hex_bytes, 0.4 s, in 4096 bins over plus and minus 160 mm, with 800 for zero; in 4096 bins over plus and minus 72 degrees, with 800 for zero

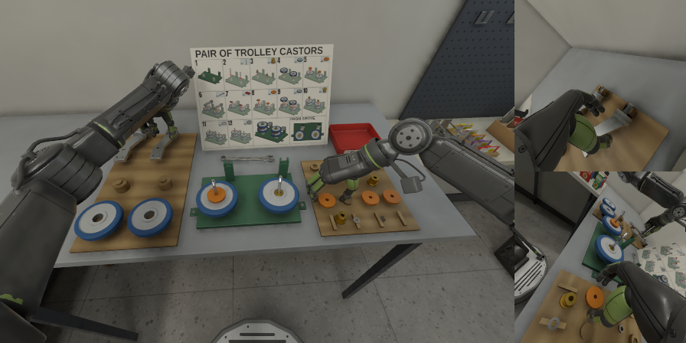R 181 457 322, -2 100 0, -99 -2 11, 56, tips 15 11 124, 24 82 125, 6 82 125, -10 41 66, -22 38 59. L -296 431 544, -1 100 1, 95 1 -30, 44, tips 15 -17 124, 24 -76 125, 6 -76 125, -10 -40 66, -21 -39 60. Base. Head 0 48. Camera 488, 0 75 67, 100 0 0

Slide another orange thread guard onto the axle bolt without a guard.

7FC80086F8008008006AA8008008008008008008008008008008008008008008008008008008008008008AE800800800800800800800800800800800800800800800800800800800800
